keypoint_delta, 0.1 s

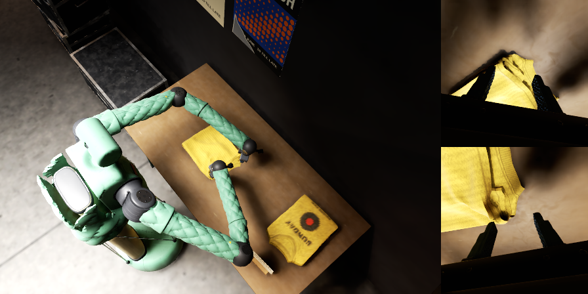R -90 2092 837, -14 98 17, 57 22 -79, 62. L 83 2084 961, -13 98 17, -27 13 -95, 62. Base. Camera 2184, -3 90 44, 100 3 0

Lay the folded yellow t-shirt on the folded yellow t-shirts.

R498501503500501499500500499 L498501504489497503515502494
